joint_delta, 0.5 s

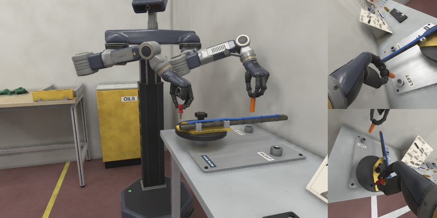R joints 24 85 -80 80 88 -62 -8, 546 7 154, 0 0 -100, 48 88 0, 13, tips 14 33 124, 25 58 126, 6 62 125, -10 43 56, -22 42 51. L joints -26 82 73 99 -51 -90 -60, 530 335 179, 0 0 -100, -99 -10 0, 24, tips 15 -27 124, 24 -66 125, 6 -66 125, -10 -43 56, -22 -42 51. Torso joints 594. Base. Camera 1326 -241 345, -94 22 -24, 23 97 -1

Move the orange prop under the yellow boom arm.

R500499499500499501500488t502520493i497490496m500490495r500500500l501499501 L517540468410464516566486t503474491i498513496m500513495r500500500l500500500 T501 B500500500
